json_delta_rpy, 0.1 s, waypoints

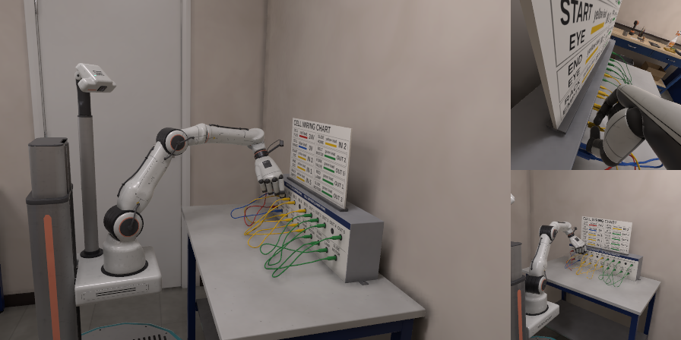R 727 48 128, 32 4 -95, -15 -98 -9, 0, tips 25 53 154, 26 78 157, 9 64 89, -14 61 79, -31 59 72. Base. Camera 16 -1390 573, 37 91 -20, 93 -37 4

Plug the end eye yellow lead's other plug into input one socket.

{"arm": {"position": {"x": 10.1, "y": -0.2, "z": 0.8}, "rotation": {"roll": 0.0, "pitch": 0.0, "yaw": -0.5}, "thumb": {"thumb_x": 4.5, "thumb_y": 20.8, "thumb_z": -12.0}, "index": {"index_x": 4.0, "index_y": -19.0, "index_z": -11.0}, "middle": {"middle_x": 0.0, "middle_y": 0.6, "middle_z": -0.9}, "ring": {"ring_x": -0.6, "ring_y": 0.7, "ring_z": -1.2}, "little": {"little_x": 0.5, "little_y": 0.6, "little_z": -0.6}}, "base": {"forward": 0.1, "left": -0.4, "turn_left": 0.0}}
